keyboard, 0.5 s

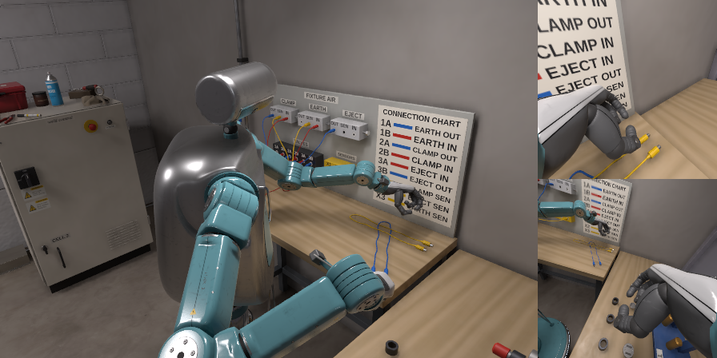R 155 560 593, -20 91 37, 88 0 48, 9, tips 18 30 106, 18 65 108, 6 43 74. L 462 667 1128, 35 82 -46, -88 13 -45, 8, tips 18 -30 107, 18 -63 108, 6 -43 74. Base. Camera 790, -2 41 91, 100 6 0

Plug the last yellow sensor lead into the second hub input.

L> d2 f39 s22 k9 q11 j2
